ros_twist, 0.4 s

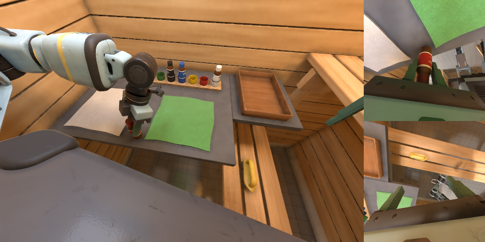R 400 -255 1022, 0 0 -100, -82 -57 0, 110. L 359 261 864, -35 24 -91, -58 -82 0, 33. Base. Head 20 54. Camera 206 25 1223, 55 20 -81, 34 -94 0

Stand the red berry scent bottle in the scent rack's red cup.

right_twist: {linear: {x: 0.000, y: 0.000, z: 0.000}, angular: {x: 0.00, y: 0.00, z: 0.00}}
right_gripper: {position: 0.110}
left_twist: {linear: {x: 0.021, y: -0.009, z: 0.094}, angular: {x: 0.00, y: -0.01, z: -0.15}}
left_gripper: {position: 0.000}
cmd_vel: {linear: {x: 0.000, y: 0.000}, angular: {z: 0.000}}
head: {pan: 0.00, tilt: 0.00}
